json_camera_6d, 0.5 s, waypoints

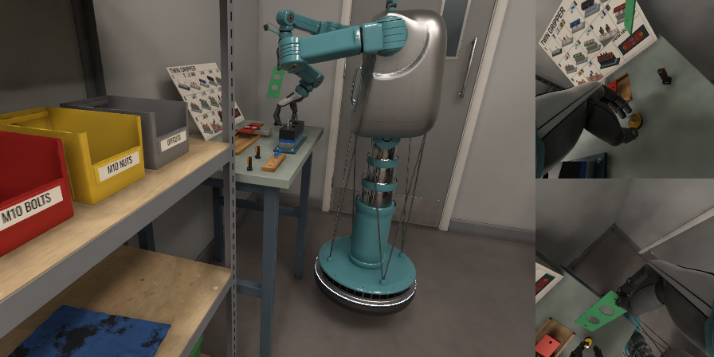R 56 -519 1589, -19 97 -17, 24 21 95, 0, tips 15 43 123, 24 47 125, 6 49 124. L 79 -244 1471, -2 93 37, 100 1 4, 29, tips 15 -25 124, 24 -69 125, 7 -69 125. Base. Camera 1210, 3 -93 -37
{"right": {"position": [0.056, -0.519, 1.589], "rotation": [-0.951, -0.140, 0.275, 0.242, 0.213, 0.946], "gripper": 0.000, "thumb": [0.015, 0.043, 0.123], "index": [0.024, 0.047, 0.125], "middle": [0.006, 0.049, 0.124]}, "left": {"position": [0.079, -0.244, 1.471], "rotation": [-0.035, -0.371, 0.928, 0.999, 0.008, 0.041], "gripper": 0.029, "thumb": [0.015, -0.025, 0.124], "index": [0.024, -0.069, 0.125], "middle": [0.007, -0.069, 0.125]}, "base": [0.000, 0.000, 0.000]}

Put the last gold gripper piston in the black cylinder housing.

{"right": {"position": [0.056, -0.518, 1.589], "rotation": [-0.951, -0.140, 0.275, 0.242, 0.213, 0.946], "gripper": 0.000, "thumb": [0.020, 0.065, 0.113], "index": [0.017, 0.030, 0.116], "middle": [0.003, 0.029, 0.109]}, "left": {"position": [0.063, -0.243, 1.472], "rotation": [-0.035, -0.371, 0.928, 0.999, 0.009, 0.042], "gripper": 0.028, "thumb": [0.015, -0.025, 0.124], "index": [0.024, -0.069, 0.125], "middle": [0.007, -0.069, 0.125]}, "base": [0.000, 0.000, 0.000]}
